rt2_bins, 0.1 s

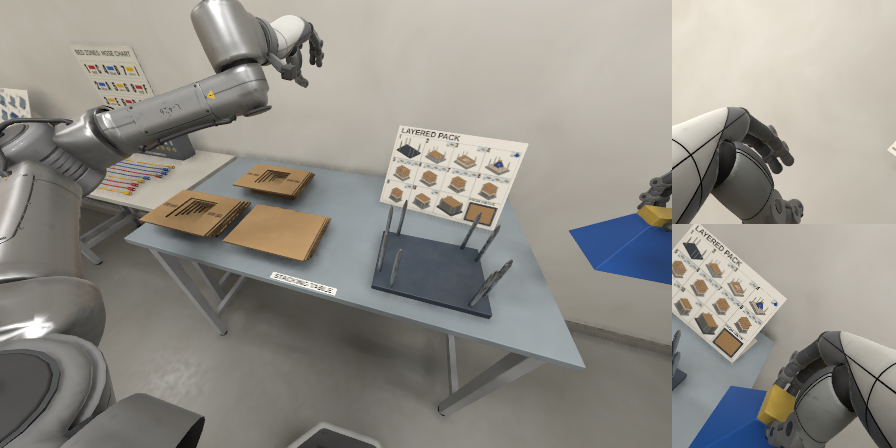R 567 -452 310, 10 -1 -99, 99 -6 11, 32, tips 14 26 134, 26 74 135, 7 74 136, -11 46 60. L 734 235 473, 73 -1 -68, -65 28 -71, 38, tips 14 -24 134, 26 -78 135, 7 -78 135, -11 -44 71. Base. Head 14 41. Camera 137 20 552, 72 19 -66, 25 -97 0

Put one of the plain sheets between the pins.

0 128 128 128 128 128 128 211 128 128 128 128 128 128 128 128 128 128 128 128 115 117 139 146 107 108 163 128 128 128 128 128 128 128 128 128 128 128 128 128 128 128 128 128
